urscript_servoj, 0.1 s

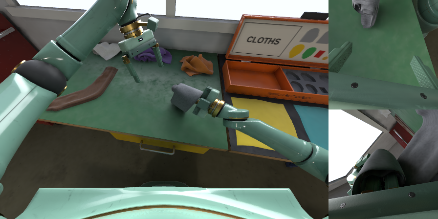R joints 31 50 -50 119 -3 0 174, 492 -80 916, 60 80 0, -46 34 -82, 7. L joints 86 16 -56 72 145 -139 -23, 532 56 983, -29 -31 -91, -73 68 0, 109. Torso joints 260. Base. Head 0 57. Camera 169 0 1281, 54 0 -84, 0 -100 0
servoj([0.5341, 0.8690, -0.8770, 2.0753, -0.0451, -0.0033, 3.0293]) # right
rq_move(240) # right
servoj([1.4948, 0.2717, -0.9751, 1.2648, 2.5313, -2.4299, -0.3967]) # left
rq_move(2) # left
set_torso([0.260])
set_base([0.000, 0.000, 0.0000])
set_head([0.0009, 0.9990])

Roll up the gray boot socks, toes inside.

servoj([0.5334, 0.8657, -0.8825, 2.0695, 0.1212, -0.0021, 3.0395]) # right
rq_move(254) # right
set_head([0.0037, 0.9974])
